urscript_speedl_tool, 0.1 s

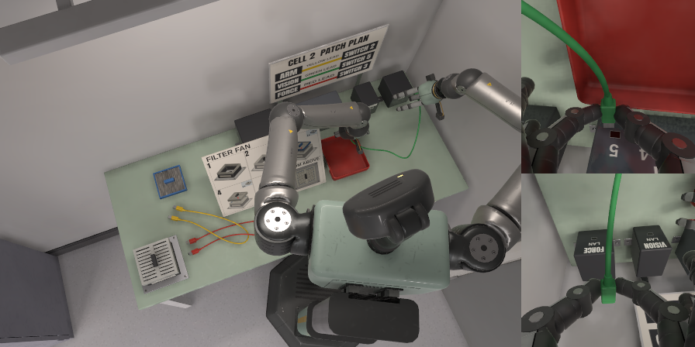R 515 1382 773, -15 91 38, -94 -1 -34, 8, tips 0 -14 144, 23 78 145, 0 12 146, -23 79 145. L 289 1562 718, 1 94 34, -96 10 -24, 9, tips 0 15 145, 23 -77 146, 0 -13 146, -23 -77 145. Base. Camera 1620, -3 94 33, 100 3 0

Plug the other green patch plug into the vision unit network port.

speedl(in_tool([0.000, 0.000, 0.000, 0.00, 0.00, 0.00]), a=5) # right
rq_move(255) # right
set_thumb([0.000, 0.000, 0.000]) # right
set_index([0.000, 0.000, 0.000]) # right
set_middle([0.000, 0.000, 0.000]) # right
set_ring([0.000, 0.000, 0.000]) # right
speedl(in_tool([0.000, 0.000, 0.000, 0.00, 0.00, 0.00]), a=5) # left
rq_move(255) # left
set_thumb([0.000, 0.000, 0.000]) # left
set_index([0.000, 0.000, 0.000]) # left
set_middle([0.000, 0.000, 0.000]) # left
set_ring([0.000, 0.000, 0.000]) # left
set_base([0.000, 0.000, 0.00])
